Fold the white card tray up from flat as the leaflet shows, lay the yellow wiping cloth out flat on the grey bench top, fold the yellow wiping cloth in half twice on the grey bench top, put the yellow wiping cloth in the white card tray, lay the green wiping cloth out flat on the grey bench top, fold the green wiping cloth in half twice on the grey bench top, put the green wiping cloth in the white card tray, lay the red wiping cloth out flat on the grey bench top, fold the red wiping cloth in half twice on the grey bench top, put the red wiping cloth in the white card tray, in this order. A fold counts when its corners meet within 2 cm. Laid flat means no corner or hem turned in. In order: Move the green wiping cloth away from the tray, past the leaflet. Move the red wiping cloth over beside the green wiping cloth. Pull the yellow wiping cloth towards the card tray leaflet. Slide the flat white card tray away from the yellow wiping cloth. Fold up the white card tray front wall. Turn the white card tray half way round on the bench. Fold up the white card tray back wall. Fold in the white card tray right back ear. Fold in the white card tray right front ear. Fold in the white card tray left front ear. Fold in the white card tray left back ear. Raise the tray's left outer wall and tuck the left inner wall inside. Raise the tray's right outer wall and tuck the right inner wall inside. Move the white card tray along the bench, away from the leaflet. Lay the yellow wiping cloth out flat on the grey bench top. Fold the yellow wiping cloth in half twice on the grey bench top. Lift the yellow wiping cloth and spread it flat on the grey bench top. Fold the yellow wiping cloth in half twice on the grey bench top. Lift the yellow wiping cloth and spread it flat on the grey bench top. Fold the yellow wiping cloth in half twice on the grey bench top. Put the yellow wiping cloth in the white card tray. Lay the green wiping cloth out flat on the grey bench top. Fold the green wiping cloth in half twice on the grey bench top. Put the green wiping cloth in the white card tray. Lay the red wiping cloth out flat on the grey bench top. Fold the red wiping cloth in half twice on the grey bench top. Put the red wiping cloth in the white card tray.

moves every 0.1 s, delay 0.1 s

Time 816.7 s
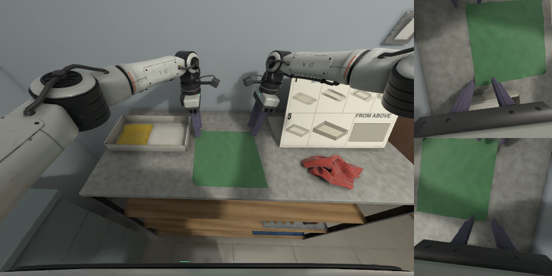C549 R550605355488599489503511599051e584524296 L496609355513598488499488401052e445534299 E500549

R500483493503500500500 L500483494503500499500
R500481491503500500504 L501479492503500499503
R499479490503500500500 L501478491503500500500
R499478490503500500500 L501478491503500500500
R499486494 L500486495
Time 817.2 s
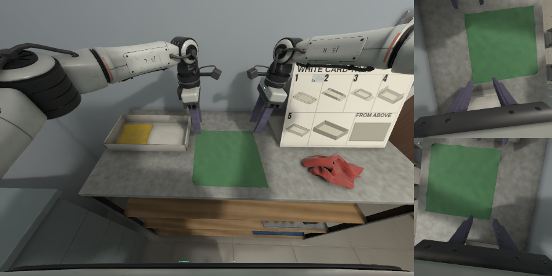C549 R550595351488599496503504600058e592513291 L496598352513599495499495400058e435527298 E500549

hold
R500501500
hold
R500500498 L500500499
R499502491 L500500498501500501500
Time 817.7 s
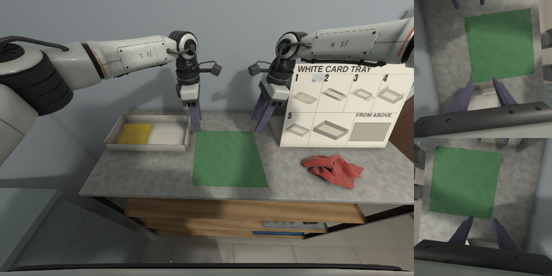C549 R550592350488599497503504600058e593510289 L496596351513599496499496400058e433525298 E500549

R498505484501500500500 L499500497
R497506481e516501492 L499500496502500501500
R498504482 L500501494
R498504483501500500500 L501501493502500501500
R498504484 L500501493
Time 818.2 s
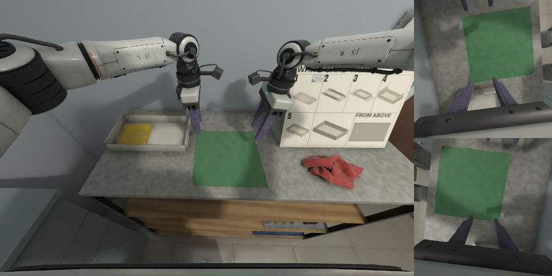C549 R549595341488599498503502600058e599510286 L496596349512599498499498400058e431524297 E500549

R497504484 L500501491502500501500
R497504485500501500500 L501502490502500501500
R498504486 L501502490
R497503488501500499500 L500502489501500501500
R498503489 L500502488502500501500
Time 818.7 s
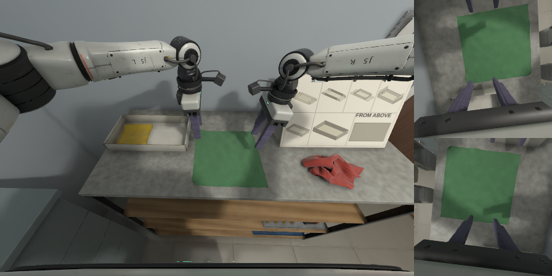C549 R548597333488599500503501600058e603508283 L496597344510600501499502400058e427523297 E500549

R499503489 L501502487502500501500
R499503490 L501503487501500501500
R499502492501500500500e506503497 L501503486501500501500
R499501494 L500503486502500501500
R500501495e506506498 L501502485502500501500e496493498
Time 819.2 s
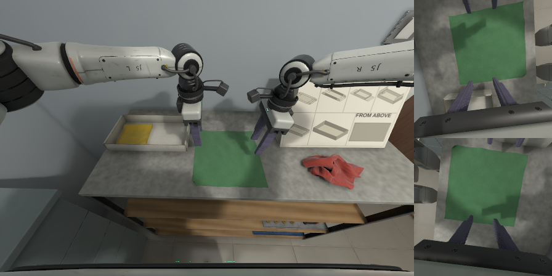C549 R547598328489599501503499600058e606508281 L497599336508600505499505400058e424521296 E500549

R500500497501500500500 L501503485501500501500
L501504485501500501500
R500500500 L501505481502500501500
L501505477503500500500
L502506474503501500500
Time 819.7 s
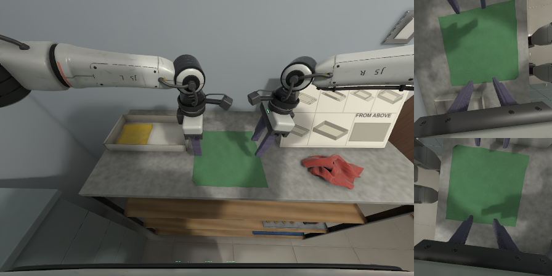C549 R547599327489599502503498600058e608509280 L497601327506599509499509400058e422519295 E500549

L503508474503500500500
L503510478503500500500
L502510483502500500500
L501510489
L500511495
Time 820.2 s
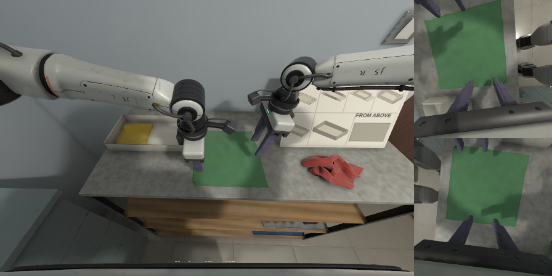C549 R547599327489599502503498600058e607510280 L499605316506599515499515401058e421518294 E500549

L499511499
L499510499
L499506500
hold
L500500500
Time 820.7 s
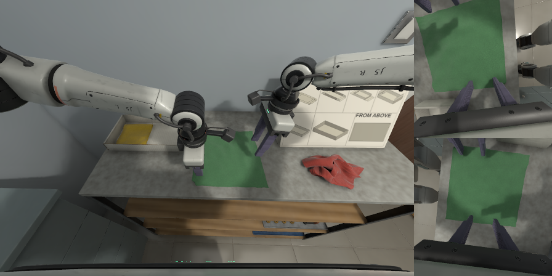C549 R547599327489599502503498600058e607510280 L498610315506599514499514401058e421521295 E500549

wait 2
L500502499
L499504498
L499505497
L498504497
L497502496
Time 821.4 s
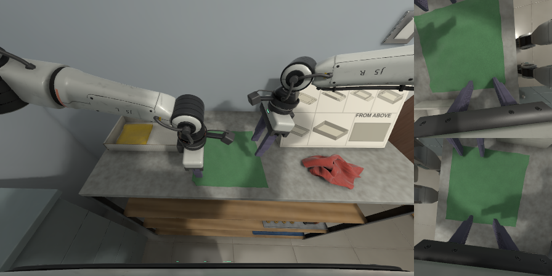C549 R547599327489599502503498600058e607510280 L498611314506599514498514401058e421522295 E500549

L495501495
L495500494
L495500492
L495500492
L495501493e496496498
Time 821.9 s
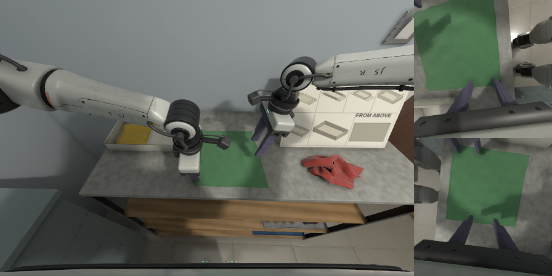C549 R547599327489599502503498600058e607510280 L495612311506599514499514401058e418522294 E500549

L495501495
L497501495
R500500500 L498501497
L499502499
L500503500
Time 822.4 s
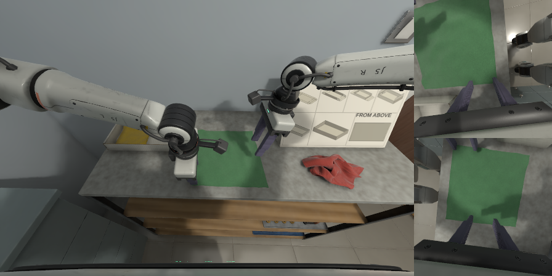C549 R547598327489599502503498600058e607509280 L494612308506599514499515401058e417520294 E500549

L500503500
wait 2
L500500500
L500496500
L500491501
L501488501
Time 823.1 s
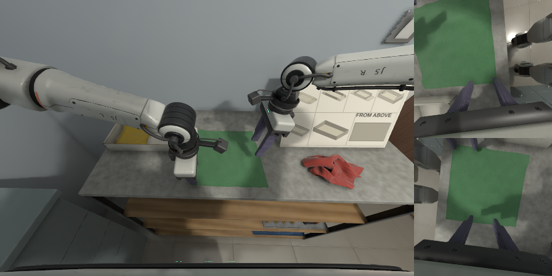C549 R547599327489599502503498600058e607509280 L494611308506599514499514401058e417520293 E500549

L502488503
L502490507498500500500
L502492511
L503492514498500500500
L503492517498500500500
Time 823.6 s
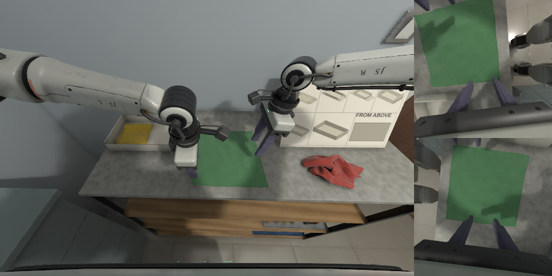C549 R547598327489599502503498600058e607509280 L494606311506599512499512401058e417518293 E500549

L503492518498500500500
L502495511
L501498504
L500500500500500500500
hold
R500500500500500500495 L500500501500500500496
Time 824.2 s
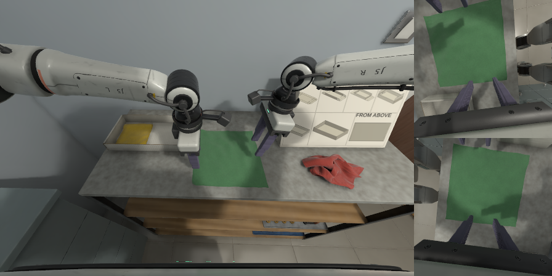C549 R547598327489599502503498600058e607509280 L496603318506599510499510400058e418518293 E500549

R500501500 L501501509499500499500
R500503499500500500491 L502501516497501499491
R499504499 L502502519496501498500
R499504499500500500495 L501503519497500498496
R500504499 L501504516498500498500
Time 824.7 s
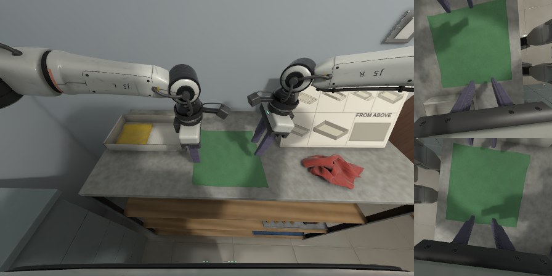C549 R547599326489599502503498600049e607510280 L496603323508600506498506400049e419520294 E500549

R500505499500500500496 L501504512497501498495
R500506499 L502504508497501498500
R500506500 L502504505498500499500
R500506500 L501505503
R500507500 L500506501
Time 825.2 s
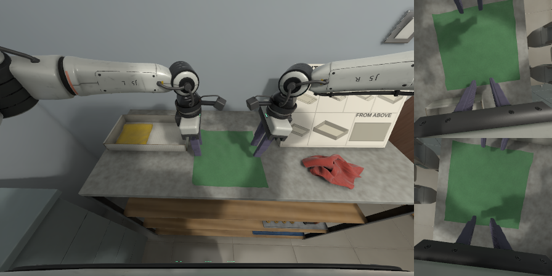C549 R546602326489599502503498600040e607511281 L497606329511599500497501400040e421524295 E500549

R500508500 L500508500500500500500
R500509500500501500496 L500510500500500500496
R500510500 L500511500
R500510500 L499510500
R500506500 L499506500500500500506
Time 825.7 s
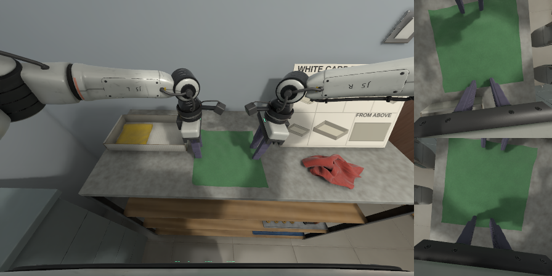C549 R546607326489599502504498600036e607513282 L497610329511599500497500400040e421526296 E500549

hold
hold
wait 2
R500503499 L500504501
R500505499 L500507501
R500505499 L501506501e503500501
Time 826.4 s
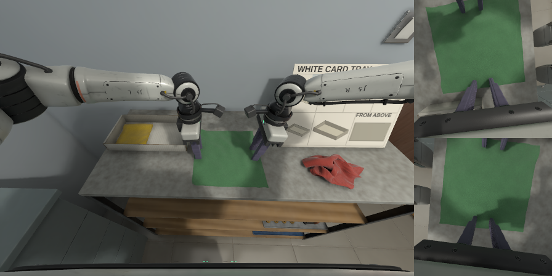C549 R546609326489599502504498600036e607514283 L497612329511599500497500400036e421528296 E500549

L501503501
R500503500 L500503501
hold
R500503500500500500495 L500503500500500500495
hold
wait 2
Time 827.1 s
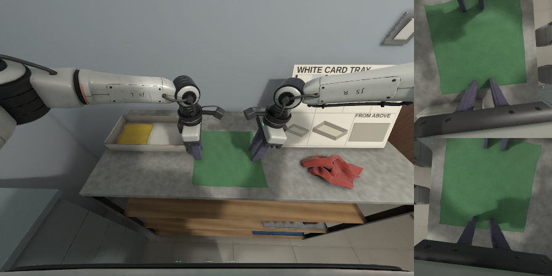C549 R546610326490599503504498600036e607515283 L497614330511599500498500400036e422528296 E500549

hold
hold
R500503500499500500496 L500503500500500500496
hold
hold
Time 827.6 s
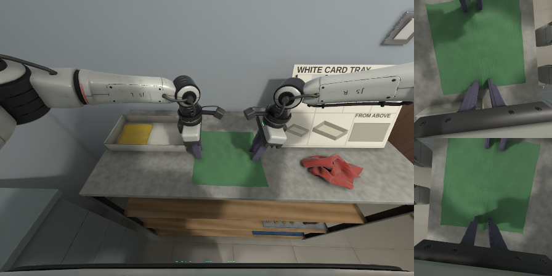C549 R546610326490599502504498600028e607515283 L497614330511599500498500400028e422528296 E500549

hold
R500503500500499500496 L500503501500500499495
hold
hold
hold
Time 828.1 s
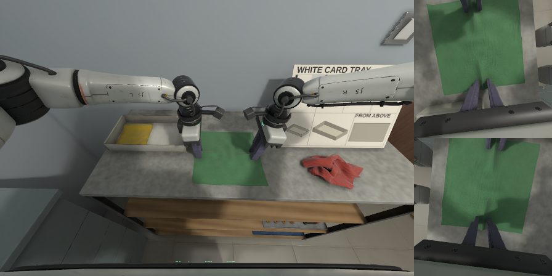C549 R546610326490599502503498600024e606515283 L497614330512599500498500400023e421528296 E500549

R500503499500500500495 L500503500500500500496
hold
R501503500
hold
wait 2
R500503500499500500504 L500503500500500500504
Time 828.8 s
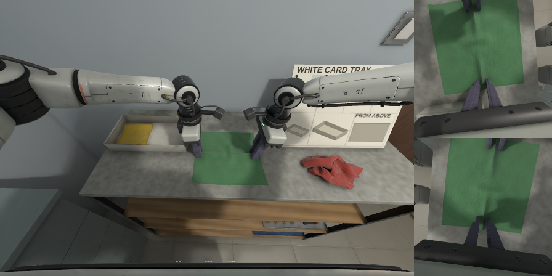C549 R546610326490599503503498600019e607515283 L497614330512599500498500400019e421528296 E500549

hold
hold
R501503500500500500500 L500503500500500500496
R501503500500500500497
hold
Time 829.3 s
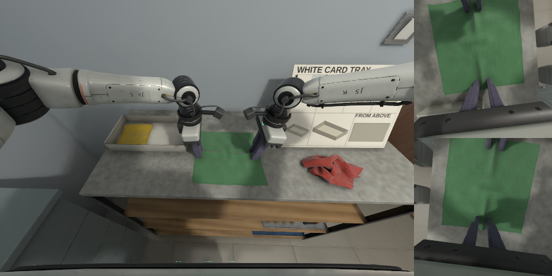C549 R546610326490599502503498600022e607515283 L497614330512599500498501400023e421528296 E500549

hold
hold
hold
hold
R500503499500500500495 L500503500499500500496
hold
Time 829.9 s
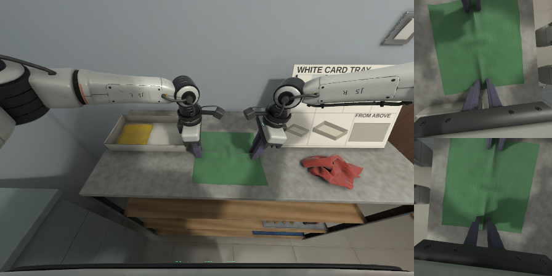C549 R546610326490599502503498600015e607515283 L497614330512599500498500400019e421528296 E500549

hold
L500502500
R501503500499500500497 L500502500500501500496
hold
L500502500500500500500
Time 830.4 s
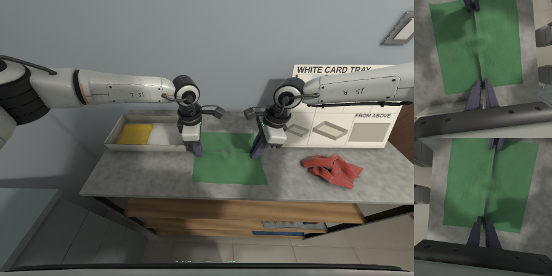C549 R546610326490599502504498600012e607515283 L497614330512599500497500400012e422528296 E500549

hold
R501503500500500500497 L500502500500500500497
R501502500500500500505 L500502500500500500497
R501502500500500500515
hold
R500502500500500500495 L500502500500500500495
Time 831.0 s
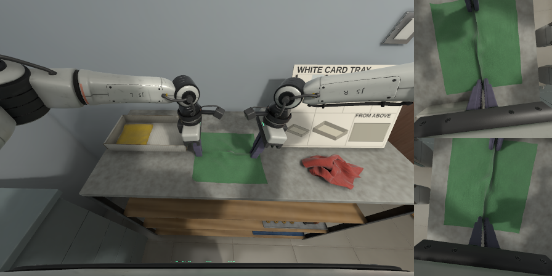C549 R546610326489599502503498600007e607515283 L497614330511599500498500400008e422528296 E500549

L500501499
R500502499500500500490
R500502499499500500490
R500502500499500500490
R501502500500500500494
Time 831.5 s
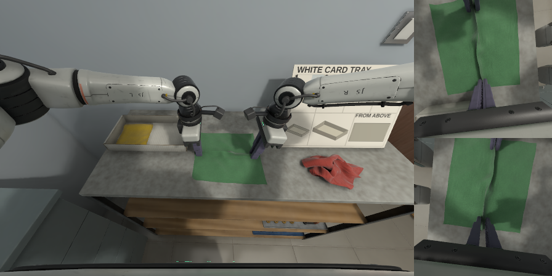C549 R546610325489599502504498600012e607515283 L497614330511599500498500400002e421528296 E500549

R501502500500500500494
R500502500500500500495
hold
hold
hold
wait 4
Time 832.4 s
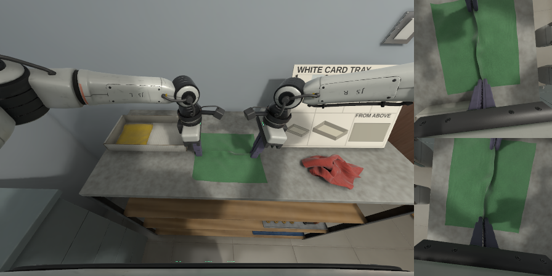C549 R546610326489599502504498600004e607515283 L497614330511599500498500400002e421528296 E500549

hold
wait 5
R501498501 L500497500
R502493503 L500492499500500499500
R502488504500499501500 L500487499
R501486502 L499486499500499499500
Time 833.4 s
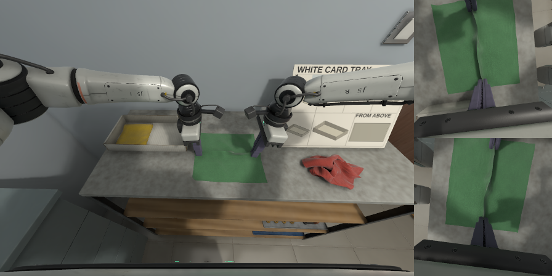C549 R547609326489599502504498600002e607514282 L497613329512599500498500400002e421527296 E500549

R500485501500500501500 L500485500
R500484501 L501483500
R500482500499500500500 L501481500499500500500
R500481499 L500480500
R500480499499500500500e500490496 L500480501
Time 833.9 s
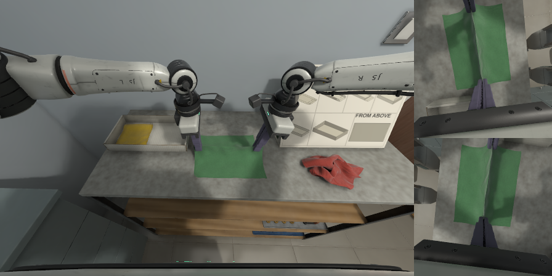C549 R547600327488599502503499600002e609512280 L497604329513599500499500400002e419523295 E500549

R501480498498500500500 L500481500499500500500
R500481499 L499482499
R499482499498500500500 L499482497498500500500
R499482498 L500482497498500500500
R500483497498500500500 L500483496498500500500
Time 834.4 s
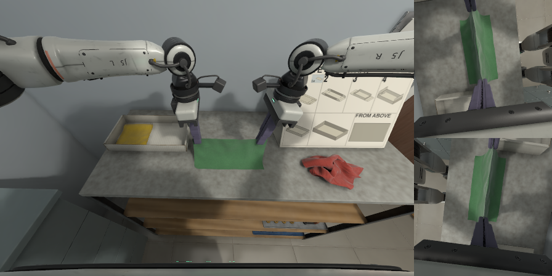C549 R547589326488599499503501600002e609507278 L497593329513599498499498400002e419519294 E500549

R500483495498500500500 L501483495498500501500
R500484493498500500500 L501483494498500500500
R500485492498500500500 L500483494498500500500
R500485493 L499485493
R500491496499500500500 L500491496499500500500
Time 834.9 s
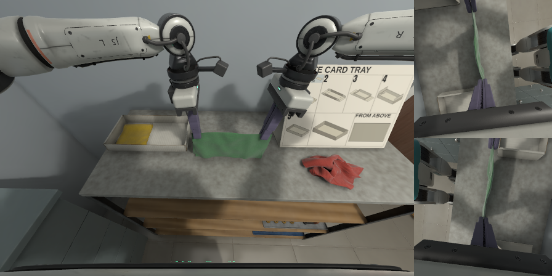C549 R547580323488599496503504600002e609504276 L497584326513599495499495400002e419515293 E500549

R500497498
L500500500
hold
hold
hold
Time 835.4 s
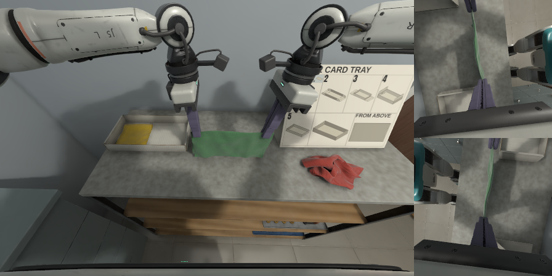C549 R547578322488599495503505600002e610504276 L497582324513599494499494400002e419514293 E500549

hold
hold
hold
hold
hold
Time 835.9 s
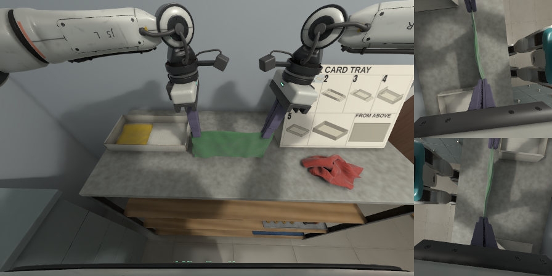C549 R547578322488599495503505600002e609504276 L497582325513599494499494400002e419514293 E500549

hold
hold
hold
R500498485498500500500e503495494 L500498485498500500500e497495497
R500497470496500500500 L500497470496500500500
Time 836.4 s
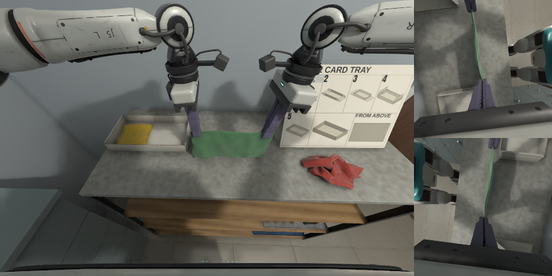C549 R547578322488599495503505600002e609504276 L497582325513599494499494400002e419514293 E500549

R499496464495500500500 L500496464496500500500
R499497465495500500500 L500497465495500500500
R499499468495500500500 L500499468494500501500
R499499469494500500500 L500499469494500501500
R499499470494499500500e506498493 L500498470495500500500
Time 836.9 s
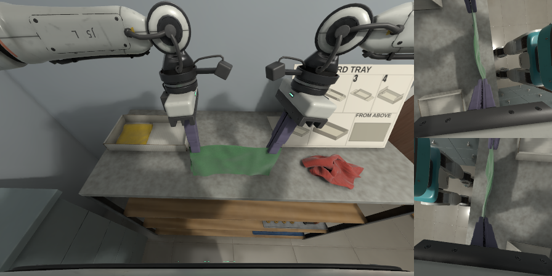C549 R547576305488599488503512599002e615502270 L497580307513598486499486401002e415512291 E500549

R499500471495500500500 L499499472495500500500
R499500473495500500500 L499499473495500500500
R500501475495500500500 L499500474495500500500
R500503475495500501500 L499503474495501500500
R500507476496500500500 L500507474495501500500e498501499
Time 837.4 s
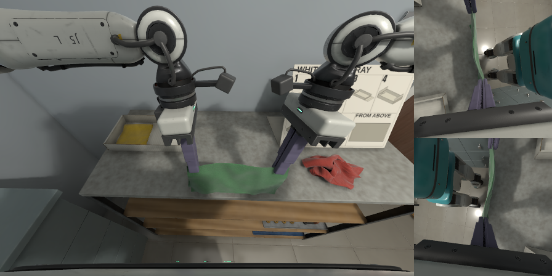C549 R546576291488597480503521598002e618502267 L497580293513597479499479402002e413512290 E500549

R500511480496500500500e502502498 L500510478496500500500
R499514485496500500500 L499513484497500500500
R500517492 L499517492498500500500
R501519498 L499520498
R501518501 L499519501
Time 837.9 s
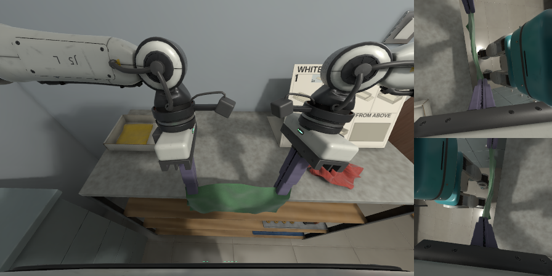C549 R546583281488595473503528596002e619505266 L496586282512595472498472404002e412514290 E500549

R500516502 L499517502
R500512505 L499513506
R501508511 L500509512
R500506518 L501507519
R500505523 L501506524
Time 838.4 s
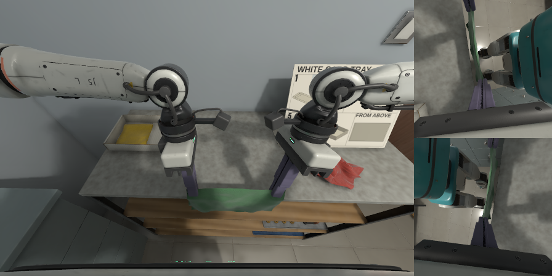C549 R547590283488595473503528596002e619508269 L496594284512595472498472404002e412519292 E500549

R501505527e491500510 L501505528
R501505528 L501505529
R501505528 L501506529
R501506528 L500507528
R501507530 L500507529
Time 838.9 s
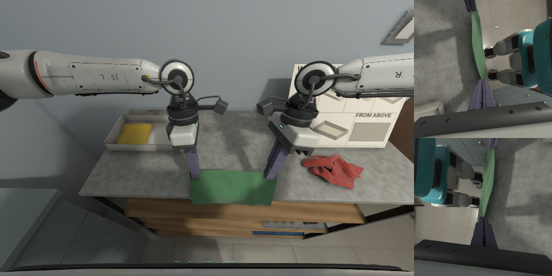C549 R547593296488595472503528596002e613509275 L497597297512595471498471404002e416522293 E500549

R500508531 L500508530
R500509532 L500509531
R500509532e484505514 L500510531
R500509531 L501510530
R500509530 L501509529
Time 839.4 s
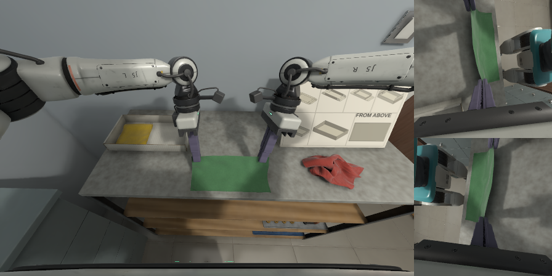C549 R547597314488595472503528596002e606513283 L496602315512595471498471404002e422526296 E500549

R500509528 L501509528
R500510527 L500509527
R500510526 L500510526
R501510524 L501510526
R500511524 L501511525
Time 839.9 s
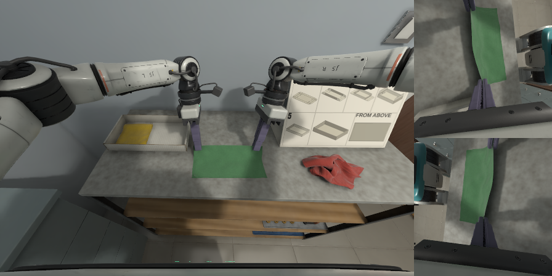C549 R547603329488595472503528596002e597519290 L497607330512595471498471404002e431531298 E500549

R499510522 L501510522
R500506513 L501506514
hold
R500500500 L500500500
R500500500
